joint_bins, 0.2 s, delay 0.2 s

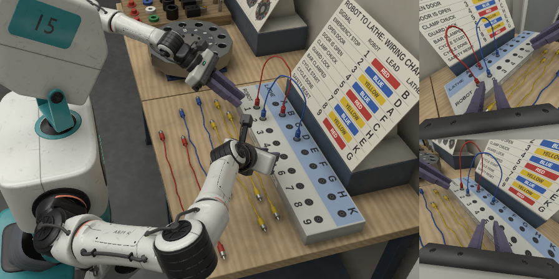R joints 125 40 -122 113 -108 31 47, 570 -55 104, 62 48 -62, 65 -76 7, 24. L joints 117 66 -112 117 -101 39 23, 565 192 102, 68 -42 -61, -58 -81 -8, 23. Torso joints 220. Base. Camera 184 -823 973, 20 69 -69, 96 -28 0

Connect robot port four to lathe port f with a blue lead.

132 121 135 118 164 156 89 47 134 122 131 118 150 157 97 47 128 128 128 128
